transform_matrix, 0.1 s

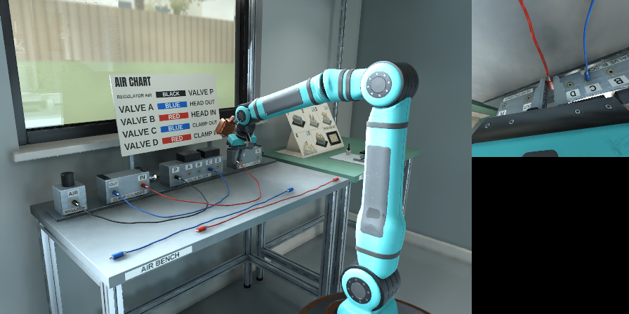R 689 -84 93, 38 -13 -91, 30 96 -1, 13. Camera -278 1014 483, 64 -73 -25, -75 -66 1
matrix: -0.874 0.297 0.385 0.689 0.269 0.955 -0.125 -0.084 -0.404 -0.006 -0.915 0.093; gripper: 0.013

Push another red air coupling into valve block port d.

matrix: -0.906 0.135 0.402 0.714 0.124 0.991 -0.052 -0.066 -0.405 0.003 -0.914 0.073; gripper: 0.000
